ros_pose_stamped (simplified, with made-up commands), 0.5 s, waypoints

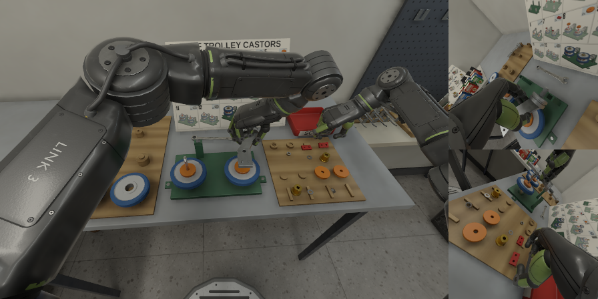R 553 -342 36, 6 2 -100, -10 100 2, 24, tips 16 20 106, 16 74 107, 6 43 75, -10 40 66, -22 39 60. L 458 -65 131, -3 2 -100, -31 -95 -1, 22, tips 14 -28 124, 24 -65 125, 6 -65 125, -10 -43 56, -22 -42 51. Base. Head 0 48. Camera 103 -3 489, 67 0 -75, 0 -100 0
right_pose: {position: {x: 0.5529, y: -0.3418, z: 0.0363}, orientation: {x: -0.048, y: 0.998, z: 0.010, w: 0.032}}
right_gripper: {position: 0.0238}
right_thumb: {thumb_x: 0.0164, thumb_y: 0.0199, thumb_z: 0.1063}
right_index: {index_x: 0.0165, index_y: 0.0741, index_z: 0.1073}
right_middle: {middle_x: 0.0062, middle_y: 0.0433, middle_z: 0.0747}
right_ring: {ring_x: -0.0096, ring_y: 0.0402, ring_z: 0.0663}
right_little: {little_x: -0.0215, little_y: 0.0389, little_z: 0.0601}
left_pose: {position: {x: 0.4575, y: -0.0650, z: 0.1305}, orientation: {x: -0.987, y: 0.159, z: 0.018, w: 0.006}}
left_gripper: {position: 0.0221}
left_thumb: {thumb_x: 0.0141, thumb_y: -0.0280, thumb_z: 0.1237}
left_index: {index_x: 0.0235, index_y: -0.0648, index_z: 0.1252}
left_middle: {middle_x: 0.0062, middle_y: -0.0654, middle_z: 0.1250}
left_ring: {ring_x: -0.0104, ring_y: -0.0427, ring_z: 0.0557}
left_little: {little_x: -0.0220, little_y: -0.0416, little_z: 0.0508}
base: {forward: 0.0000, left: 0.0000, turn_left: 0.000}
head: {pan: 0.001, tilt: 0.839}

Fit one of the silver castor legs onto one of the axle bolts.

right_pose: {position: {x: 0.5531, y: -0.3415, z: 0.0364}, orientation: {x: -0.048, y: 0.998, z: 0.010, w: 0.032}}
right_gripper: {position: 0.0239}
right_thumb: {thumb_x: 0.0170, thumb_y: 0.0191, thumb_z: 0.1063}
right_index: {index_x: 0.0164, index_y: 0.0742, index_z: 0.1079}
right_middle: {middle_x: 0.0062, middle_y: 0.0433, middle_z: 0.0750}
right_ring: {ring_x: -0.0097, ring_y: 0.0396, ring_z: 0.0658}
right_little: {little_x: -0.0213, little_y: 0.0390, little_z: 0.0602}
left_pose: {position: {x: 0.4585, y: -0.0644, z: 0.1229}, orientation: {x: -0.987, y: 0.160, z: 0.022, w: 0.007}}
left_gripper: {position: 0.0071}
left_thumb: {thumb_x: 0.0163, thumb_y: -0.0527, thumb_z: 0.1148}
left_index: {index_x: 0.0218, index_y: -0.0525, index_z: 0.1208}
left_middle: {middle_x: 0.0053, middle_y: -0.0539, middle_z: 0.1200}
left_ring: {ring_x: -0.0106, ring_y: -0.0429, ring_z: 0.0554}
left_little: {little_x: -0.0213, little_y: -0.0408, little_z: 0.0515}
base: {forward: 0.0000, left: -0.0001, turn_left: 0.000}
head: {pan: 0.004, tilt: 0.837}
